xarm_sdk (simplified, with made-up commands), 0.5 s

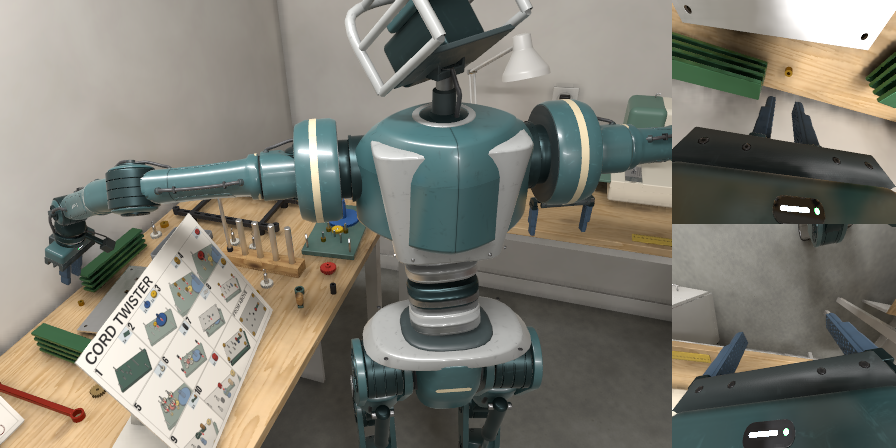R 273 -332 94, 0 0 -100, 0 100 0, 110. L 230 830 93, 12 35 -93, -94 33 0, 25. Base. Camera -817 171 869, 84 2 -55, -3 -100 -7
right.set_servo_cartesian([273.4, -331.6, 94.1, 180.0, 0.1, 180.0])
right.set_gripper_position(850)
left.set_servo_cartesian([229.8, 830.3, 92.8, 179.9, 21.9, -109.5])
left.set_gripper_position(190)
base.move(0.0, 0.0, 0.0)

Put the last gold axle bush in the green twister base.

right.set_servo_cartesian([273.4, -331.7, 94.1, 180.0, 0.1, 180.0])
left.set_servo_cartesian([228.3, 833.6, 75.8, 179.8, 22.0, -109.5])
base.move(0.2, -0.1, 0.0)
